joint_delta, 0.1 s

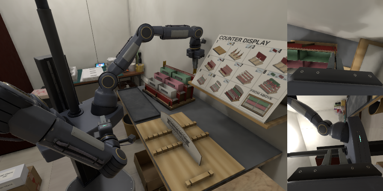R joints 0 59 13 97 29 97 131, 278 2 190, -89 45 0, 0 0 -100, 22. L joints 50 28 -2 48 -15 79 20, 363 706 272, 5 17 -98, 95 -30 0, 3. Torso joints 593. Base. Camera 759 -250 585, -60 64 -47, 75 67 -4

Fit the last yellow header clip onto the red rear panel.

L502502500506501492500497 B500500500
